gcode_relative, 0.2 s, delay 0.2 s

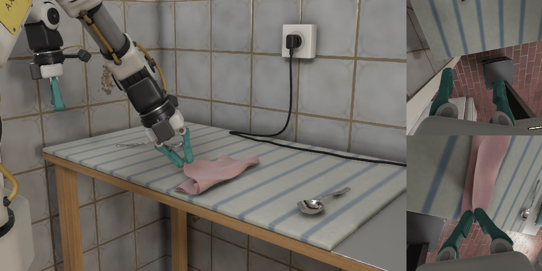R 528 -66 58, 36 -30 -88, 60 -65 47, 2. L 470 285 138, 9 -4 -99, -43 -90 0, 72. Camera -87 -669 320, 72 65 -24, 67 -75 -1

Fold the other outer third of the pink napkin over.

T1 G91 G1 X0.0 Y0.0 Z0.0 A0.0 B0.0 C0.0 S2.9
